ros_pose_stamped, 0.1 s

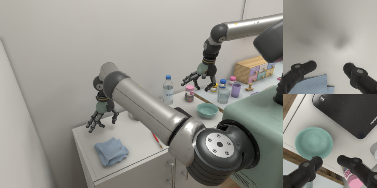R 529 -175 994, 14 0 -99, 75 66 11, 21, tips 0 -20 145, 23 102 129, 0 19 146, -23 102 129. L 692 308 859, 1 -1 -100, 4 -100 1, 39, tips 0 29 145, 23 -103 129, 0 -28 147, -23 -102 129. Camera -175 542 1510, 78 -39 -49, -48 -88 -5
right_pose: {position: {x: 0.5285, y: -0.1747, z: 0.9944}, orientation: {x: 0.414, y: 0.908, z: 0.030, w: 0.061}}
right_gripper: {position: 0.0209}
right_thumb: {thumb_x: 0.0000, thumb_y: -0.0200, thumb_z: 0.1450}
right_index: {index_x: 0.0230, index_y: 0.1025, index_z: 0.1289}
right_middle: {middle_x: 0.0000, middle_y: 0.0185, middle_z: 0.1461}
right_ring: {ring_x: -0.0230, ring_y: 0.1024, ring_z: 0.1290}
left_pose: {position: {x: 0.6919, y: 0.3076, z: 0.8593}, orientation: {x: 1.000, y: 0.018, z: 0.003, w: 0.004}}
left_gripper: {position: 0.0394}
left_thumb: {thumb_x: 0.0000, thumb_y: 0.0295, thumb_z: 0.1448}
left_index: {index_x: 0.0230, index_y: -0.1026, index_z: 0.1293}
left_middle: {middle_x: 0.0000, middle_y: -0.0276, middle_z: 0.1466}
left_ring: {ring_x: -0.0230, ring_y: -0.1024, ring_z: 0.1291}

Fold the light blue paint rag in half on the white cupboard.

right_pose: {position: {x: 0.5289, y: -0.1749, z: 0.9941}, orientation: {x: 0.414, y: 0.908, z: 0.030, w: 0.061}}
right_gripper: {position: 0.0206}
right_thumb: {thumb_x: 0.0000, thumb_y: -0.0196, thumb_z: 0.1449}
right_index: {index_x: 0.0230, index_y: 0.1025, index_z: 0.1288}
right_middle: {middle_x: 0.0000, middle_y: 0.0179, middle_z: 0.1460}
right_ring: {ring_x: -0.0230, ring_y: 0.1025, ring_z: 0.1288}
left_pose: {position: {x: 0.6904, y: 0.3079, z: 0.8603}, orientation: {x: 1.000, y: 0.027, z: 0.002, w: 0.004}}
left_gripper: {position: 0.0399}
left_thumb: {thumb_x: 0.0000, thumb_y: 0.0298, thumb_z: 0.1449}
left_index: {index_x: 0.0230, index_y: -0.1030, index_z: 0.1291}
left_middle: {middle_x: 0.0000, middle_y: -0.0277, middle_z: 0.1465}
left_ring: {ring_x: -0.0230, ring_y: -0.1020, ring_z: 0.1294}
